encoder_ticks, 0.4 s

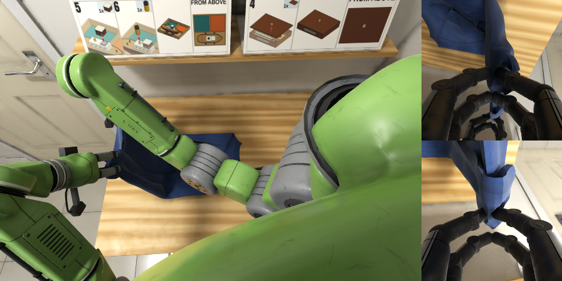R joints -31 4 57 72 109 136 84, 573 4 1127, 51 -7 -86, 38 91 15, 1, tips 18 -10 146, 18 7 145, -18 6 144, -18 -5 144. L joints -1 -40 69 113 134 162 12, 388 95 1126, 34 -40 -85, 46 86 -22, 1, tips 18 10 146, 18 -7 144, -18 -5 144, -18 6 144. Torso joints 793. Base. Camera 87 -32 1620, 40 -24 -89, -51 -86 0
1695,2095,2694,2870,3289,3598,3009,1,18,-10,146,18,7,145,-18,6,144,-18,-5,144,2038,1597,2832,3336,3574,3886,2179,1,18,10,146,18,-7,144,-18,-5,144,-18,6,144,793,0,0,2048

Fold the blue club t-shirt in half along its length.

1775,2006,2685,2975,3361,3620,2956,0,18,2,140,18,-8,138,-18,-8,137,-18,9,137,1912,1600,2748,3383,3628,3768,2362,0,18,-2,140,18,7,138,-18,8,138,-18,-8,138,793,0,0,2048
